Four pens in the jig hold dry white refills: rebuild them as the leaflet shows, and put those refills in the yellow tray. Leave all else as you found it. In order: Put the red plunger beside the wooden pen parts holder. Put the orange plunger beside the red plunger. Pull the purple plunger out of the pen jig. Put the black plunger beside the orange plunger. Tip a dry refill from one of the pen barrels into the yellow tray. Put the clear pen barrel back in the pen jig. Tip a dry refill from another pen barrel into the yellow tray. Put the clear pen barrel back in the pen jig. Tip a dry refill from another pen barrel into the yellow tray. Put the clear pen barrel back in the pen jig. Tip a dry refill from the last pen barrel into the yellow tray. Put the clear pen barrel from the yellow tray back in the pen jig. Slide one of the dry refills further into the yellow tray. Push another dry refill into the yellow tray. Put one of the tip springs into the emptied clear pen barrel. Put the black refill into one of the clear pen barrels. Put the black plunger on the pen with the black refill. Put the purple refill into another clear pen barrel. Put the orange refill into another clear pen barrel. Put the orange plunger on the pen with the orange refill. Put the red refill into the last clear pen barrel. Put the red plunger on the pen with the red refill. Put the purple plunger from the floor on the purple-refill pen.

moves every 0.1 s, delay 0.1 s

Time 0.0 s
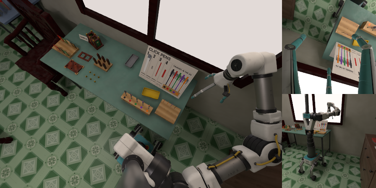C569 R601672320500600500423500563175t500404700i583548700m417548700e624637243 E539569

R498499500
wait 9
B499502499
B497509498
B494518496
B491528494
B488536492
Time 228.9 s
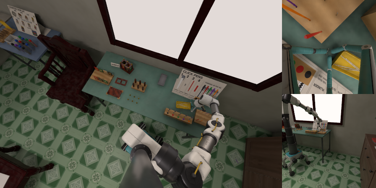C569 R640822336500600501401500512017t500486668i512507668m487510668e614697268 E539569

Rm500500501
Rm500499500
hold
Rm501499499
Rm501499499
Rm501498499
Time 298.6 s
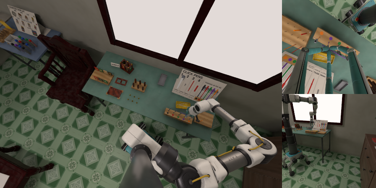C569 R609782308500600500407500538006t500492698i509505700m491505699e639658242 E539569

Rt500490503
Rt500490503
Rt500499501
Rt500504499
Rt500505499
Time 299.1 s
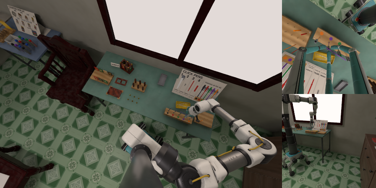C569 R609782308500600500407500538018t500481701i512507700m489506699e639658242 E539569

hold
hold
Rt500501500
R500493500t500498500i503501500m497502500
R502483501
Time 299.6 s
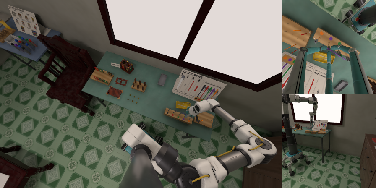C569 R609782308500600500407500538014t500486700i512507700m489506699e639658242 E539569

R513477503i502501500
R529477507t500499500
R545483511
R556489514
R561494515
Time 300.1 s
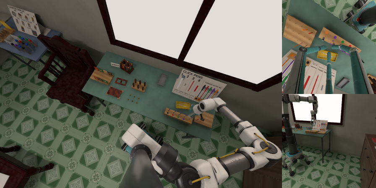C569 R617775310500600500407500538020t500484700i514508700m486508700e640655238 E539569

R562497515
R562500514
R561502514
R557509513
R549518512
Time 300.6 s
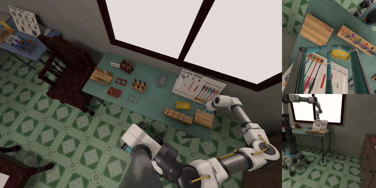C569 R644774316499600500407499538020t500484700i514508700m486508700e640659238 E539569

R536525509
R521526505
R508520502
R501512500
hold
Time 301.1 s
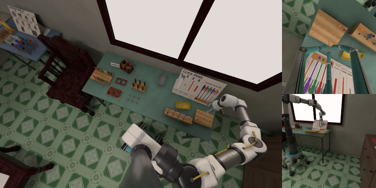C569 R658784320499600500407499538020t500484700i514508700m486508700e637668244 E539569

hold
R498499500
R498499500
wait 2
R498486500e501491499
R498474499501500500500
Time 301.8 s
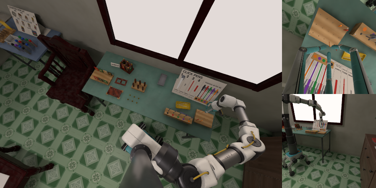C569 R659785320500600500407500538020t500484700i514508700m486508700e637669244 E539569

R494464498505502503500
R488465494509505508500
R484473492513507512500
R482482491516508513500
R480490491517508514500
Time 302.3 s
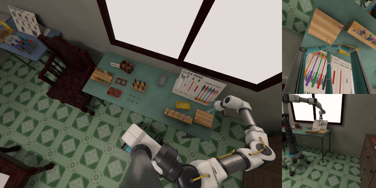C569 R656774319493599509409490541020t500484700i514508700m486508700e640663234 E539569

R480493491518508514500
R479494491518508515500
R479494491518508515500
R479494491518509515500
R479494492519509514500
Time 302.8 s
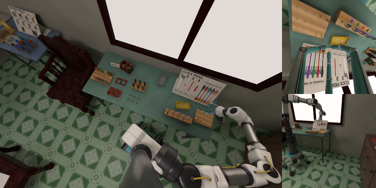C569 R646771318476591535420461545020t500484700i514508700m486508700e641668213 E539569

R479495492519509514500
R479495492519508514500
R478496491518509514500
R478496492518509514500
R477496491516511514500
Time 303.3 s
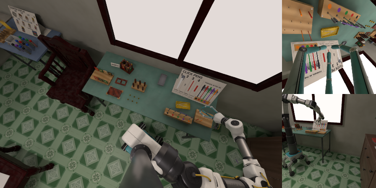C569 R637768317465571561436434541020t500484700i514508700m486508700e637677195 E539569

R475497492515512515500
R473498492512515515500
R472499492510517515500
R471499492505519514500
R472500493501519513500
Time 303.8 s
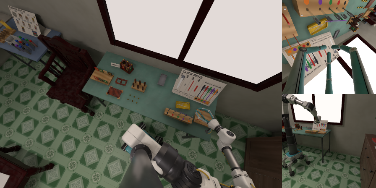C569 R626766315466550580460415535020t500483700i514508700m486508700e630684181 E539569

R473500494496519512500
R474501495493519511500
R476501496489519510500
R477502496487519510500
R479501498486518509500
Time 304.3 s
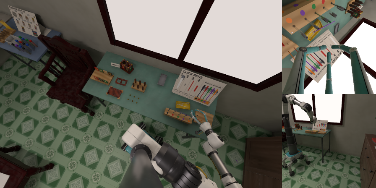C568 R617766312480549585487413548020t500483700i514508700m486508700e624687172 E539569

R479502498486518509500
R480501498486517509500
R480501498486517509500e499508504
R480501498486517509500e500510508
R480502498486517508500e499514510
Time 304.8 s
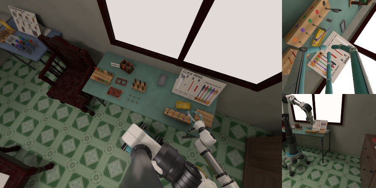C568 R610768311494564577513425564020t500483700i514508700m486508700e624688172 E539569

R481502499486517508500
R482501499487516508500
R485500499489513507500
R489500499491509505500
R493500499
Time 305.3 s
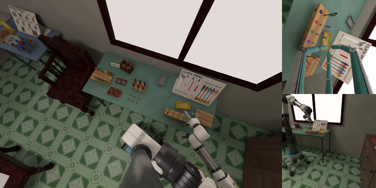C568 R603770309502577563538441571020t500483700i514508700m486508700e624695178 E539569

hold
hold
hold
hold
Rt500488503i510506503m490506503
Rt500463506i532519506m468519506
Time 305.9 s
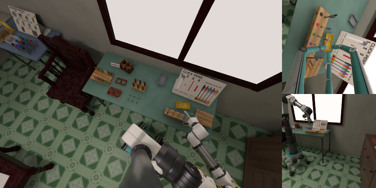C569 R602771309502580560542445572020t500483700i514508700m486508700e624697180 E539569

Rt500439503i554531503m447531503
Rt500439496i555531496m445531496
Rt500461493i536520493m464521493
Rt500484496
Rm496503499
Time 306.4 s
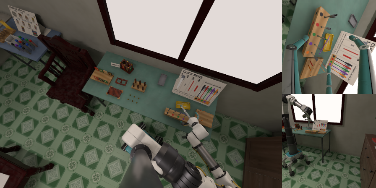C569 R602771309502580560542445572171t500408701i579545701m421546701e624697180 E539569

hold
Rt500503500i497499500m503498500
R499499500500501500500t500509500i492496500m508495500
R499500500t500511500i489494500m510494500
R499507502t500511500i490494500m510494500
R499515504t500511500i490494500m510494500
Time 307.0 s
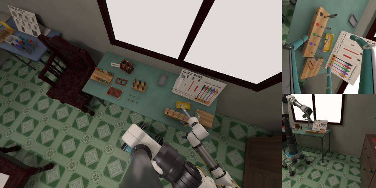C569 R602771309502580560543445572165t500411700i577544700m423545700e624697180 E539569

R499521506t500511500i490494500m509494500
R499523507t500511500i490494500m509494500
R499522506t500511500i490494500m510494500
R498520505t500511500i490494500m510495500
R499513503t500511500i490494500m510495500
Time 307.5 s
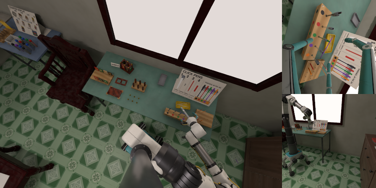C569 R602779311502580560543445572123t500432700i558533700m441534700e622702182 E539569

Rt500511500i490494500m510495500
Rt500511500i490494500m510494500
Rt500511500i490494500m510494500
Rt500512498i489494494m510494498
Rt500512487i489494483m510494487
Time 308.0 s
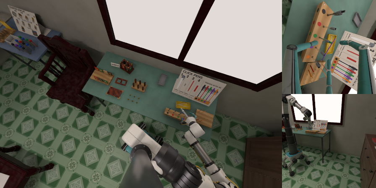C569 R603782312503580560543445572086t500450700i542524700m457525700e621704183 E539569

Rt500512477i490494474m510494478
Rt500512473i491495476m510494473
Rt500511482i492495486m509495482
Rt500510492i492496495m508495491
Rt500509498m507496498
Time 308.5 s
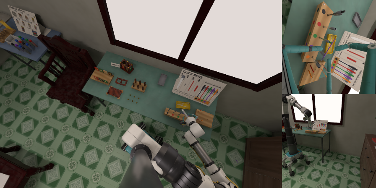C569 R602782312503580560543445572042t500472669i524513669m476514670e621704183 E539569

Ri495497499m505497499
Rt500505500i495497500m505497500
Rt500501499i498499499m502499499
Rt500503499i497498499m503498499
Rt500501500i499500500m501500500
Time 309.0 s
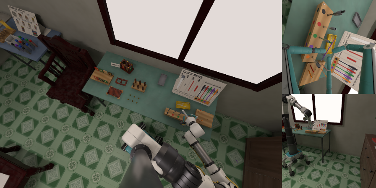C569 R603782312503580560543445572021t500483667i514508667m485508667e621704183 E539569

Rt500504499i495497498m505497498
Rt500500501i500500501m500500501
Rt500500501m500500501
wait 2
R498503503
R498507505
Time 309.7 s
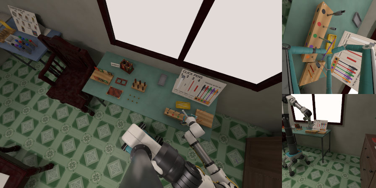C569 R603782312503580560543445572019t500484668i514508668m486508668e621704183 E539569

R498510507
R499510507500499499500
R499508506
R499506505
R499504503500500500500
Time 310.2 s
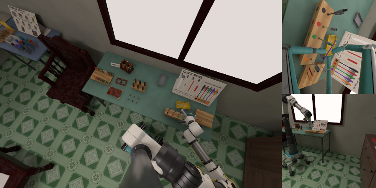C569 R602787315502580560542445572019t500484668i514508668m486508668e620707185 E539569

hold
hold
hold
Rt500503500i497498500m503499500
Rt500505500i496497500m504497500
Rt500505500i495497500m504497500
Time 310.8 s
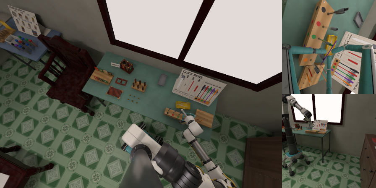C569 R602787315502580560542445572015t500486668i512507668m488507668e619708186 E539569

Rt500505500i495498500m504497500
Rt500505500i495498500m505498500
Rt500505500i495497500m505498500
Rt500500499i496497500m505497500
Rt500501499i499498499m501499499
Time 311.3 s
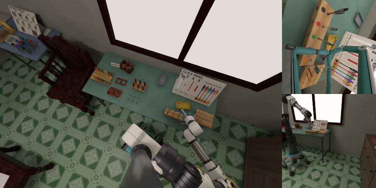C569 R602787315502580560542445572001t500493668i506504668m494504668e619708186 E539569

Rt500503498i498498497m502498497
hold
Ri497498498
hold
hold
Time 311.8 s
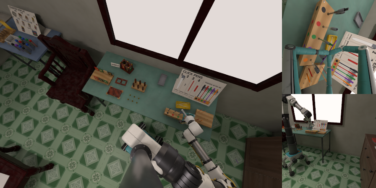C569 R602787315502580560542445572000t500494667i505504667m494504667e619708186 E539569

hold
R499498500
R499497500
R499496500
R499495500
R499494500
R499494500
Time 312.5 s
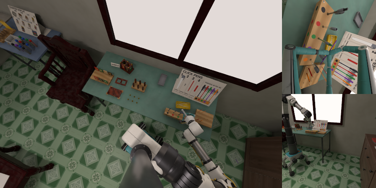C569 R603787315502580560542445572000t500494667i505504668m494504667e620708186 E539569

hold
hold
hold
hold
R498487499503502502500
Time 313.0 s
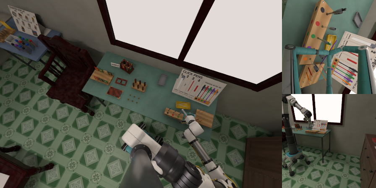C569 R603785315502580560542445572000t500494667i505504668m494504667e620707186 E539569

R499475499505504505500
R499464498509506508500
R500462498511507510500
R501472497512508511500e499483474
R502483498513509512500
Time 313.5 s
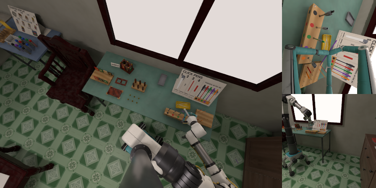C569 R603776315500575566551443565000t500494667i505504668m494504667e620703180 E539569

R503492498513509512500
R503496498513509512500
R503497497513509512500
R502498497513509512500
R503499497513509512500
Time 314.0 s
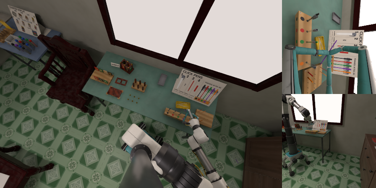C569 R604770315497561579568444546000t500494667i505504668m494504667e615703171 E539569

R503499498513509512500
R503499498513509512500
R503499498513509512500
R502499498513509512500
R503499498513510512500
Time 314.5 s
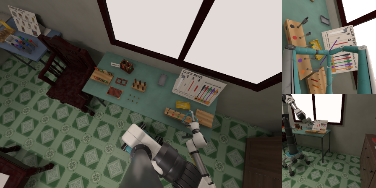C568 R606769315498545589583451527000t500494667i505504668m494504667e601712164 E539569

R502498498513510512500
R502499498513510511500
R502499498513509511500
R502499498513509512500
R502498498513509512500
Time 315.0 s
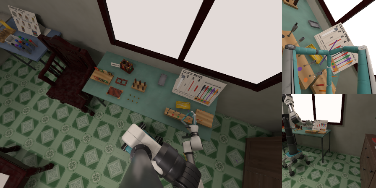C568 R608767315504528596593463506000t500494667i505504668m494504667e582723161 E539569

R502498499513510512500
R502499499513510512500
R502499500513510512500
R501499500513509512500
R501500500512509511500
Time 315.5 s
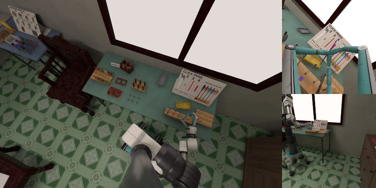C568 R610766314514511598598481488000t500494667i505504668m494504667e565731164 E539569

R500503500510507509500
R500506500508506507500
R499505500
R499503500502502502500
hold
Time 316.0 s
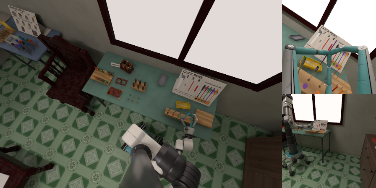C568 R612767314523500597597497477000t500494667i505504668m494504667e555736168 E539569

hold
hold
R499499501
hold
hold
R500499502
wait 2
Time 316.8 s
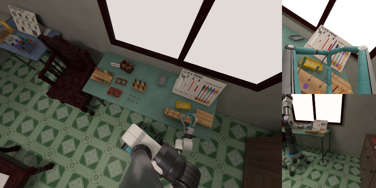C568 R612767314524499597597497476000t500494667i505504668m494504667e554736169 E539569

hold
hold
R499502501502500500500
R499505502503500499500
R499508502503500499500
R499508502e500504507
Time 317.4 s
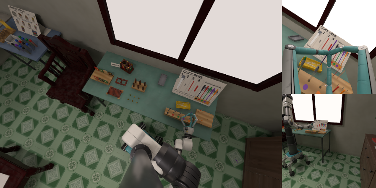C568 R612768315524498597597497476000t500494667i505504668m494504667e554737170 E539569

R499510501
R499511500
R499513500
R499513500
R499510501
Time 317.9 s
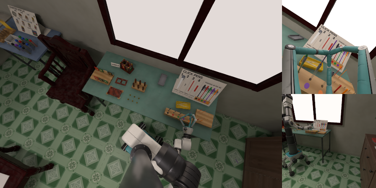C569 R612772315524496597597497476000t500494667i505504668m494504667e554738172 E539569

hold
hold
hold
R499499500
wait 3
R499499500
hold
hold
R499504500
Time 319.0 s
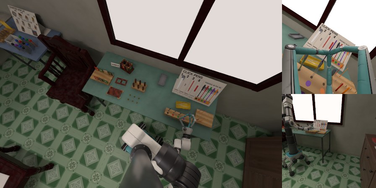C569 R612775315524496597597497476000t500494667i505504668m494504667e554738173 E539569

R499508500
R499512500
R500512500
R500509500t500499500i500499499m500499499
Rt500495501i504501500m496502500
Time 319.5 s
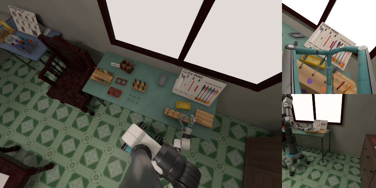C569 R612778315524496597597497476000t500494667i505504668m494504667e555739174 E539569

Rt500492501i507503500m494503500
Rt500493501m494503500
hold
Rt500499500
hold
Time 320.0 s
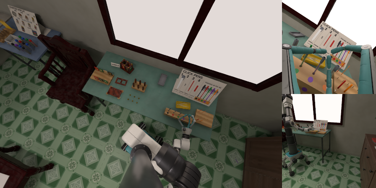C569 R612780315524496597597497476016t500485668i512507668m488507667e555739175 E539569

hold
hold
R498488497500499499500t500499500i501501500m499501500
R497479493500498497500t500498500i502501500
R497478487498493493500m499501500
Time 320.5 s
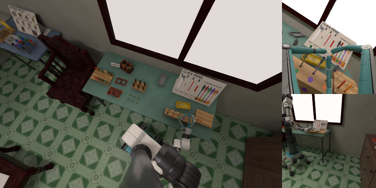C569 R612779314524496597597497476017t500485668i512507668m487507667e555739174 E539569

R497485481496489489500
R498491478495485486500
R499494477495484484500
R500495480495483483500
R503495485495483483500
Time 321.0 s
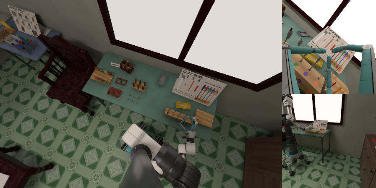C568 R610773307508499600598481492020t500483668i514508668m486508667e568730163 E539569

R507495491494483484500
R511496496494483484500
R513496501494483484500
R516497504495483484500
R517496506495483484500
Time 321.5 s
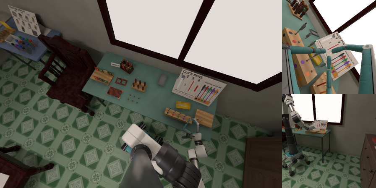C568 R612772303485508598589458517020t500483668i514508668m486508667e590719162 E539569

R518497507494483483500
R519496508494483483500
R519496508494483483500
R518496508494484484500
R518496508494484484500
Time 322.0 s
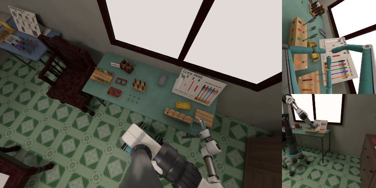C568 R618772306465522591570441541020t500483668i514508668m486508667e609710170 E539569

R517496508494484484500
R518495508494483483500
R517496509494483483500
R517495509494483483500
R516496509494483483500
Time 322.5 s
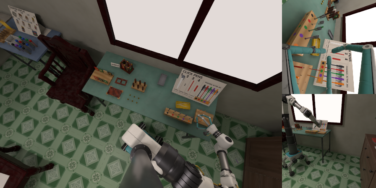C568 R625772308452539578542432560020t500483668i514508668m486508667e621703181 E539569

R516495509494483483500
R515496509494484484500
R515496509493484484500
R515496509493484483500
R515495509494483483500
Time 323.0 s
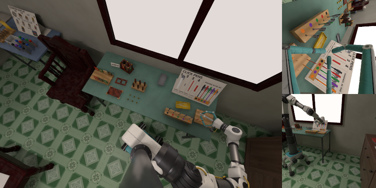C568 R632773311446557562509431572020t500483668i514508668m486508667e628698194 E539569

R515495510494483483500
R515496509494483483500
R514496510494484483500
R514496509494484483500
R514496509494484483500
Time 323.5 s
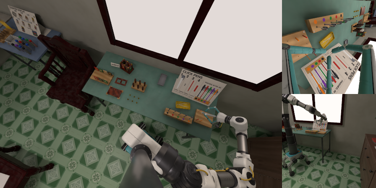C569 R639773313449575543475439575020t500483668i514508668m486508667e633693207 E539569

R513496509494483483500
R513496509494484483500
R513496509494484483500
R513496509494484483500
R513496509494483483500
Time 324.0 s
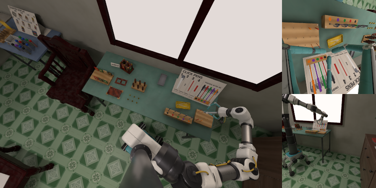C569 R646773316461588526444455570020t500483668i514508668m486508667e636687219 E539569

R512497509494483484500
R512497509494484483500
R511500508494484483500
R511502507494484483500
R509508507494484484500
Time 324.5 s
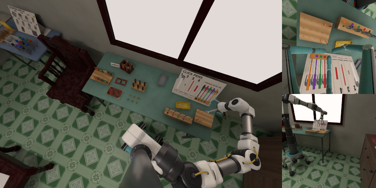C569 R653773318479597510421477556020t500483668i514508668m486508667e637682229 E539569

R508512506495485485500
R504516505496488488500
R501516502497491491500
R499511500498495494500
hold
